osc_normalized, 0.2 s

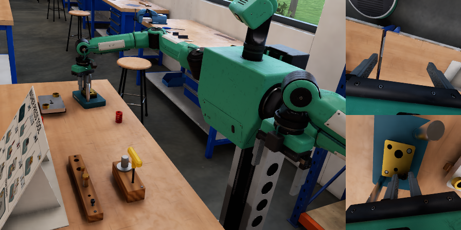R 429 -741 949, 0 0 -100, 89 46 0, 22. L 332 417 1172, 0 0 -100, 0 100 0, 110. Base. Camera 893 802 1592, -50 -75 -43, -85 51 11

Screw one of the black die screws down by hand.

[0.000, -0.001, 0.003, 0.001, 0.002, 0.621, 0.60, 0.000, 0.000, 0.000, 0.000, 0.000, 0.000, -1.00, 0.000, 0.000, 0.000]
